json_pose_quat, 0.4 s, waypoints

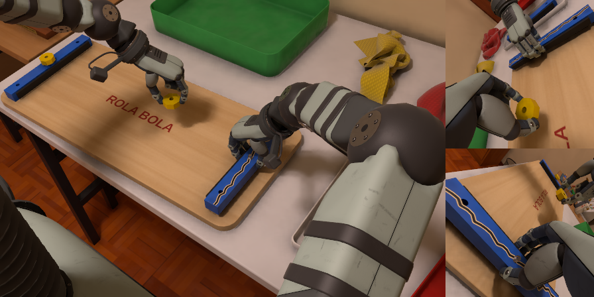R 490 99 804, 0 0 -100, -3 100 0, 29, tips 13 18 104, 17 59 105, 3 60 105, -11 60 102. L 488 281 867, 0 0 -100, -54 84 0, 17, tips 12 -19 104, 12 -59 105, 5 -38 53, -9 -36 47. Base. Camera 39 -258 1485, 49 45 -75, 61 -79 -8
{"right": {"position": [0.490, 0.099, 0.804], "rotation": [0.000, -0.016, 1.000, 0.002], "gripper": 0.029, "thumb": [0.013, 0.018, 0.104], "index": [0.017, 0.059, 0.105], "middle": [0.003, 0.060, 0.105], "ring": [-0.011, 0.060, 0.102]}, "left": {"position": [0.488, 0.281, 0.867], "rotation": [0.001, 0.282, -0.959, 0.001], "gripper": 0.017, "thumb": [0.012, -0.019, 0.104], "index": [0.012, -0.059, 0.105], "middle": [0.005, -0.038, 0.053], "ring": [-0.009, -0.036, 0.047]}, "base": [0.000, 0.000, 0.000]}

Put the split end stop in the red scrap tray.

{"right": {"position": [0.490, 0.098, 0.815], "rotation": [0.000, -0.015, 1.000, 0.002], "gripper": 0.014, "thumb": [0.016, 0.052, 0.091], "index": [0.017, 0.039, 0.099], "middle": [0.003, 0.047, 0.101], "ring": [-0.010, 0.054, 0.101]}, "left": {"gripper": 0.002, "thumb": [0.014, -0.035, 0.101], "index": [0.014, -0.046, 0.102], "middle": [0.005, -0.037, 0.053]}}
